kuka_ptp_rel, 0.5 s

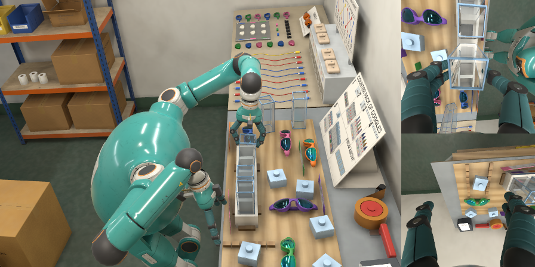R joints 130 127 -63 130 121 -105 -51, 298 -386 267, 25 0 -97, 0 100 0, 126, tips 0 -75 146, 12 74 147, -12 74 147. L joints 128 49 -62 104 -60 99 -91, 379 10 238, -9 -10 -99, -100 2 9, 53, tips 0 34 145, 12 -36 146, -12 -36 147. Torso joints 408. Base. Camera 421 -1213 1220, -13 79 -60, 99 9 -11

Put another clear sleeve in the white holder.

L: PTP_REL {A1 -1.48, A2 0.01, A3 -0.57, A4 1.85, A5 -1.41, A6 -1.53, A7 1.10}
L: GRIP(38.5)
